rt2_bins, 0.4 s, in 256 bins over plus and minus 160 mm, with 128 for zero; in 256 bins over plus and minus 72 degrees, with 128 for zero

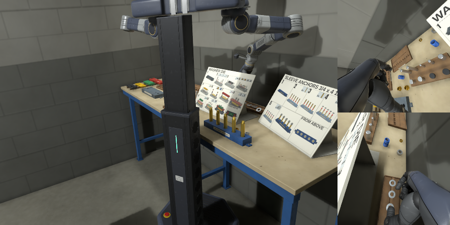R 466 -144 160, -31 -5 -95, 75 61 -28, 27, tips 16 18 107, 16 76 107, 7 44 74, -10 40 66, -22 39 59. L 432 290 309, 6 35 -93, -99 17 0, 72, tips 15 12 123, 15 -105 124, 6 -44 75, -10 -40 66, -21 -39 59. Base. Camera -1090 -570 595, 78 51 -35, 52 -85 -8

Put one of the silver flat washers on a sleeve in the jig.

0 154 130 135 133 107 145 182 128 128 128 128 128 128 128 128 128 128 128 128 128 128 128 128 128 128 128 128 128 64 128 128 128 128 128 128 128 128 128 128 128 128 128 128 128 128 128 128
